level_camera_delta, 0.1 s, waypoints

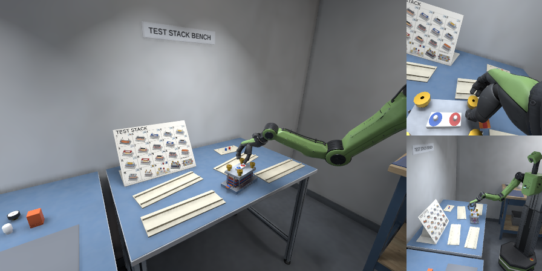R 214 447 909, -28 95 -11, -39 0 92, 39, tips 15 20 124, 25 73 126, 7 75 125, -10 41 63. Base. Camera 559, 0 32 95, 100 -1 0

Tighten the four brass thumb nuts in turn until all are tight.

R500500499500499500498t500501500i500500500m500498501r500500502 B500500500
